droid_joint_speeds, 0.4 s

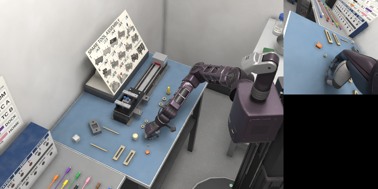R joints 31 52 -66 107 22 -50 51, 449 -167 854, 0 0 -100, 97 26 0, 2, tips 15 26 90, 16 45 91, 6 36 60, -8 33 54, -18 33 48. Torso joints 772. Base. Camera 513 865 2391, -1 -66 -75, -100 4 -2

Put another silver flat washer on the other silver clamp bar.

[0.04, 0.05, 0.02, 0.10, 0.07, -0.08, -0.01, 1.00, 0.000, 0.000, 0.000, 0.000, -0.003, 0.000, 0.000, 0.000, -0.004, 0.000, 0.003, -0.005, -0.001, 0.003, -0.005, 0.000, 0.000, 0.000, 0.000]
